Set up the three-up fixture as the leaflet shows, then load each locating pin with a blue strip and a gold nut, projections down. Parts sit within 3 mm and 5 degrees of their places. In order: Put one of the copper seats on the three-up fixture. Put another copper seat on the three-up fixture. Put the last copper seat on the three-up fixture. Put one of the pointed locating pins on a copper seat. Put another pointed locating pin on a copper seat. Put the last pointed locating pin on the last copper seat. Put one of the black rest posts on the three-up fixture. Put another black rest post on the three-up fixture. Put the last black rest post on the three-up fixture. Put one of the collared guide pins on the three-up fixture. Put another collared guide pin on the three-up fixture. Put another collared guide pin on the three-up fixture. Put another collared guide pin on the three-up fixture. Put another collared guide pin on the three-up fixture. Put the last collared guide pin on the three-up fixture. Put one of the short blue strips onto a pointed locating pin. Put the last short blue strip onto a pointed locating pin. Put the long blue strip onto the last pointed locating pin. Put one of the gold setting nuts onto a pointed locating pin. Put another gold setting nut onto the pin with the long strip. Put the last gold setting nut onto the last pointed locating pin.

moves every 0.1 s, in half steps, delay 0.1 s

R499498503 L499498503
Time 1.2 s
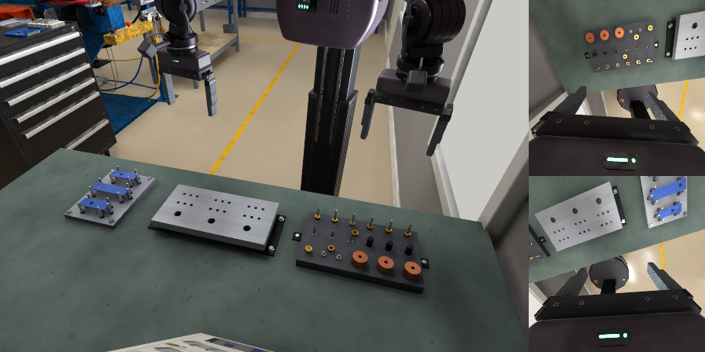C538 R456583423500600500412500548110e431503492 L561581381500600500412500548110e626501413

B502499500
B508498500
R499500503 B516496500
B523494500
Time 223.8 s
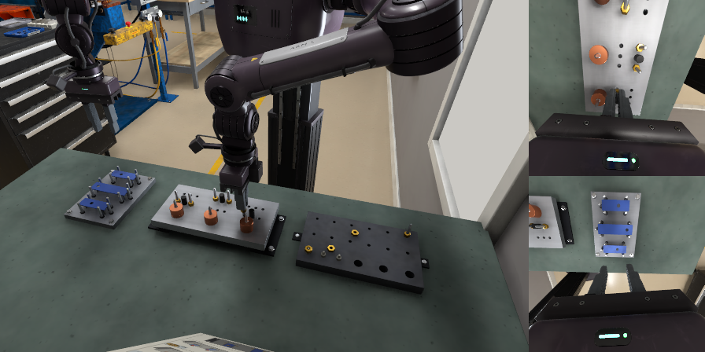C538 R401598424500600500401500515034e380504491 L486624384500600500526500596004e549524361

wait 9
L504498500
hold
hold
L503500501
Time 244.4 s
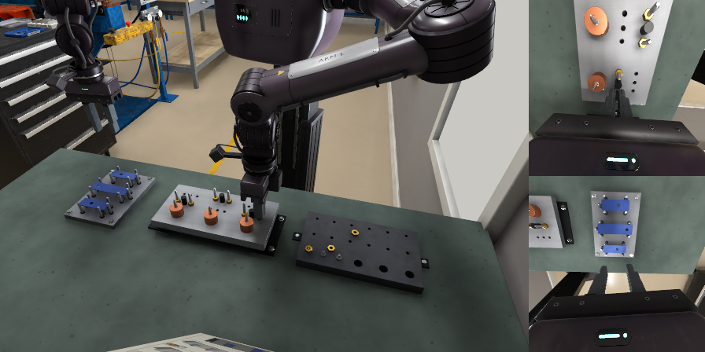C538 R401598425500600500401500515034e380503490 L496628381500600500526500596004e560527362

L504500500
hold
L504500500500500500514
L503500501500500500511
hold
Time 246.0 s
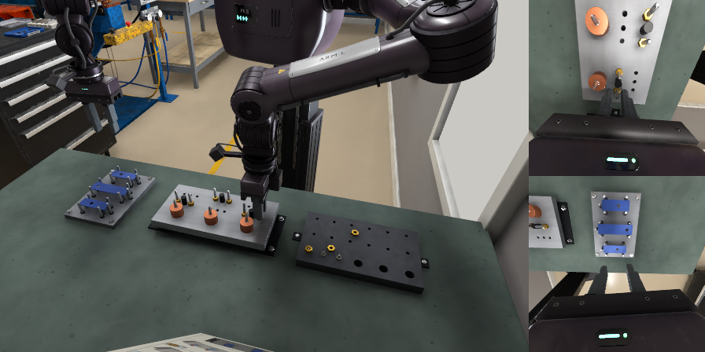C538 R401598424500600500401500515034e380503491 L496627381500600500526500596015e560527362

L502478499
L502478499
L503478501
L505478502498500501508
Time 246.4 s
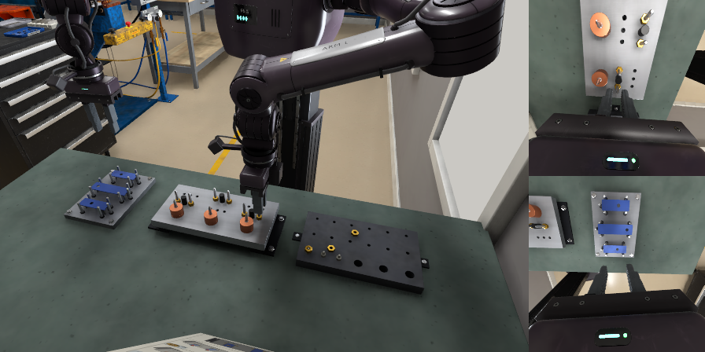C538 R401598424500600500401500515034e380503491 L496622381500600500526500596015e561525362

L510476502
L515474499500498500500e510482502
Re501494493 L524482499
L532490497500498500500
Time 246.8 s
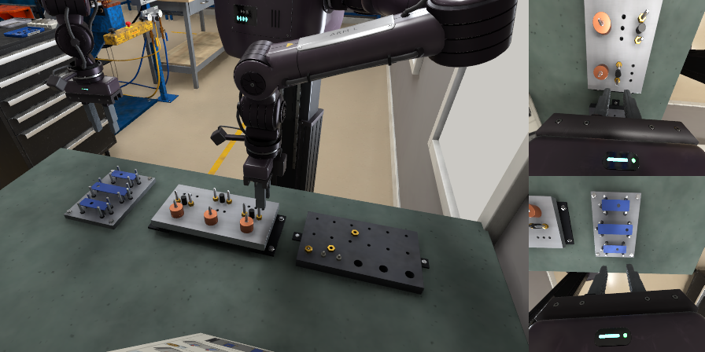C538 R401598424500600500401500515034e380504491 L498617381500600499526501597023e564522362

L540496495500496500500
L548498494500494500500
L557498494500492500500
L563500493500492500500
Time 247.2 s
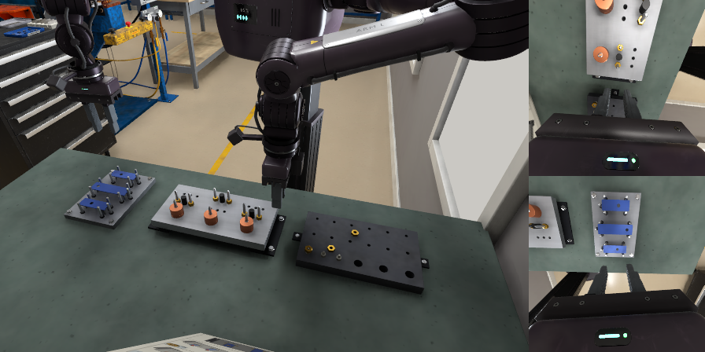C538 R401598424500600500401500515034e380503490 L507616379500600500522500598023e573520364

L567500491500490500500
L572498491500486500500
L574498492500486500500
L576498491500486500500
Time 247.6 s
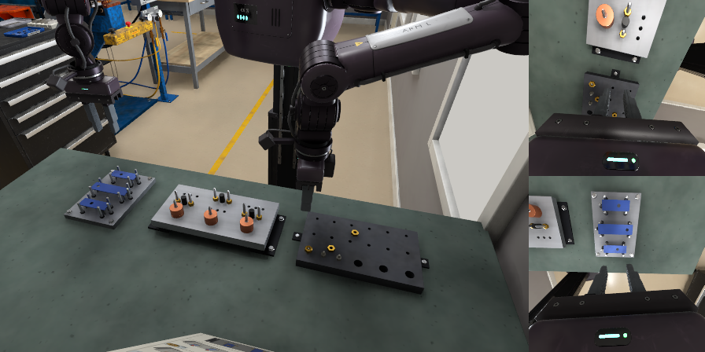C538 R401598424500600500401500515034e380503490 L523616377499600500513500599023e589520371

L574500492500486500500
L570500492499488498500
L563500495499492498500
L554502495500494500500
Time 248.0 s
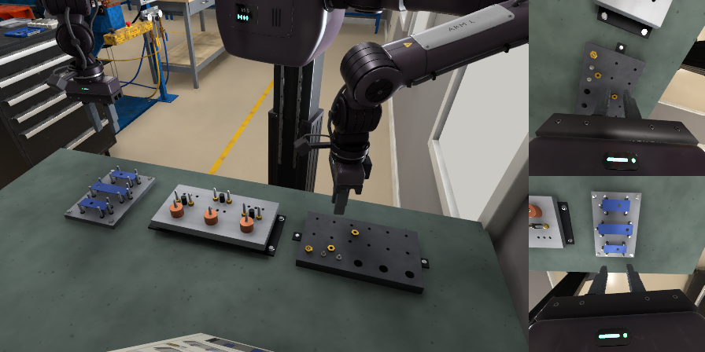C538 R401598424500600500401500515034e380503490 L539616375500600500503501600023e605521383

L544506498500494500500
L535512498500494500500
L525520501502496499500
L516526501500496500500
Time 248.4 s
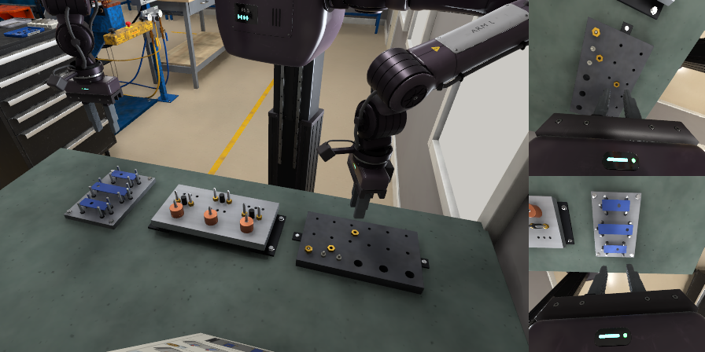C538 R401598424500600500401500515034e380503490 L548618374500600500499500600023e613521392

L511526499
L507522501499498498500
L501514502
L498508501500500500500
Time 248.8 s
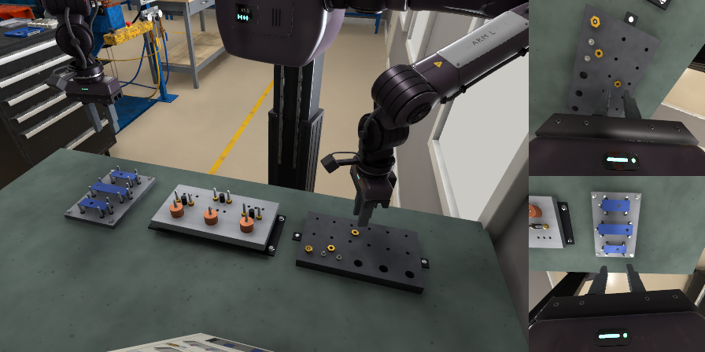C538 R401598424500600500401500515034e380503490 L550624373500600500497500600023e614522393

hold
L501500502
hold
hold
R501504502500496500503
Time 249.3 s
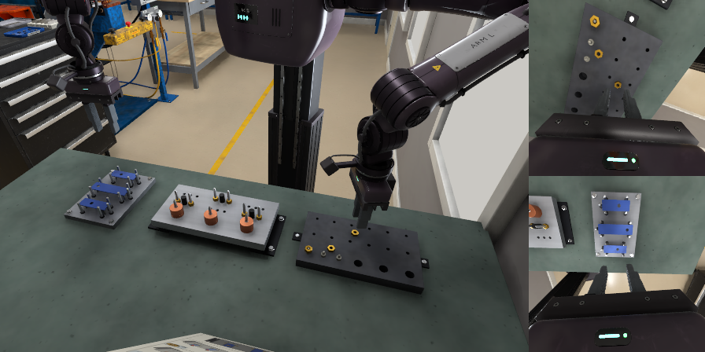C538 R401598424500600500401500515034e380503490 L549625373500600500497500600023e613522392

R504508503500492500500
R505514502500486500500
R507520501500480500500
R506522499500474500500
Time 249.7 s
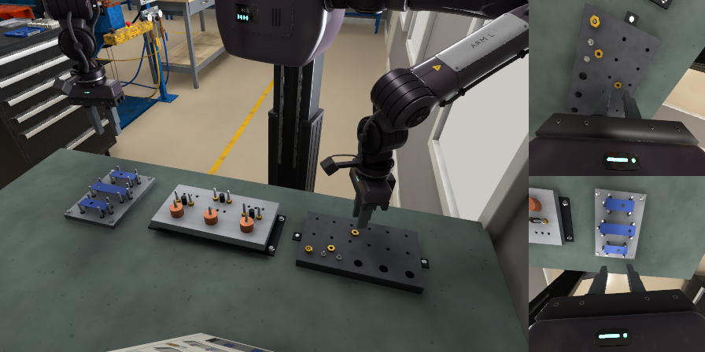C538 R402601424500600500400500507036e380503489 L549625373500600500497500600023e613522392

R506522499500468500500
R505520502500466500500e497516490
R504518500498468501500
R504518500498468501500
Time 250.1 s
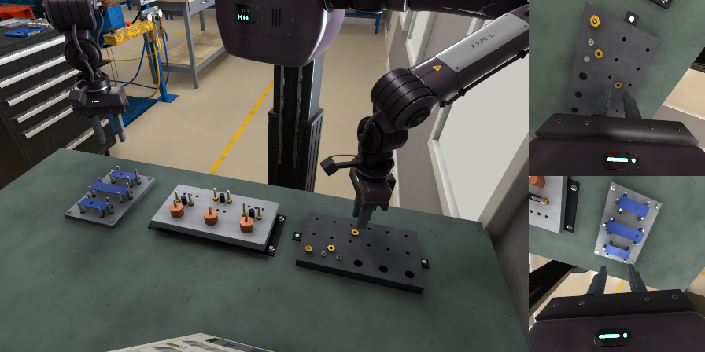C538 R403606424500600501402500483037e380505487 L550625373500600500497500600023e613522392

R507516501500468500500e497512490
R505516502500468500500
R503516501500468500500
R503516501500468500500e498512492
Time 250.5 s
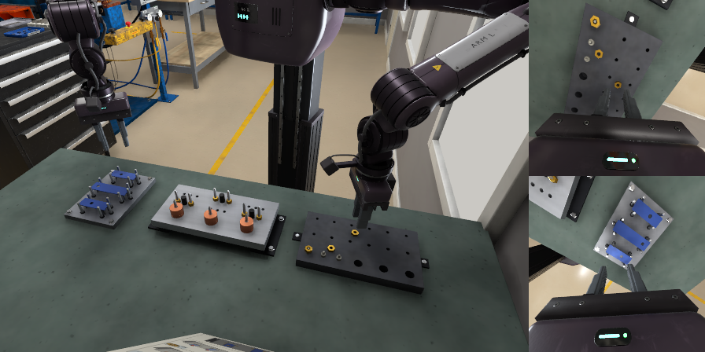C538 R404610423500600500409500459037e380508485 L549624373500600500497500600023e613522392

R503516501500468500500
R504516503500468500500e498520496
R504516503500466500500
R504516503500468500500
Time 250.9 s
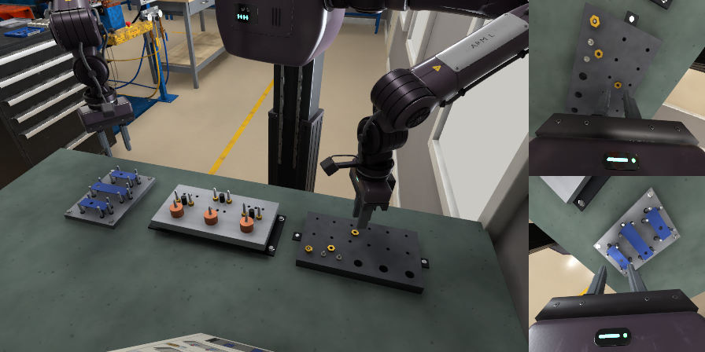C538 R405614423500600501422500437037e379511484 L550625373500600500497500600023e613522392

R503516501498468501500
R503518501497468499500
R503518501500468500500e499518494
R503518501500468500500
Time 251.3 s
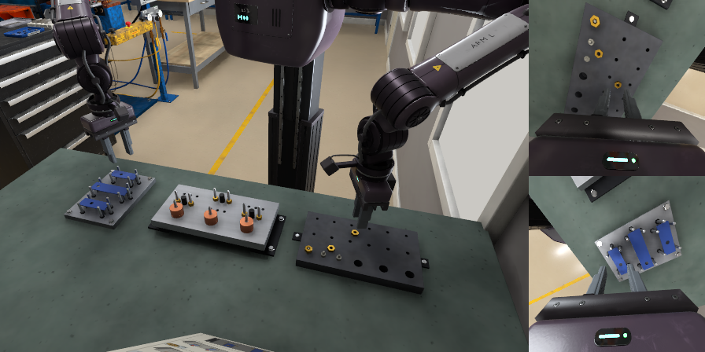C538 R405618423500600500441500419037e379513483 L550625373500600500497500600023e613522392

R500520500500468500500
R500522500500468500500
R503524501500468500500
R503524501500474500500
